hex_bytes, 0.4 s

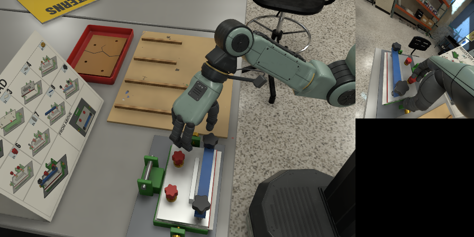R 46 667 494, 0 100 0, -74 0 -68, 65, tips 21 8 149, 31 91 150, 9 92 150, -13 48 79. Base. Camera 1705, 0 77 64, 100 0 0

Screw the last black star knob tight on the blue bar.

9666DF8228008008008C17E989B800800800800800800800800800800800800800
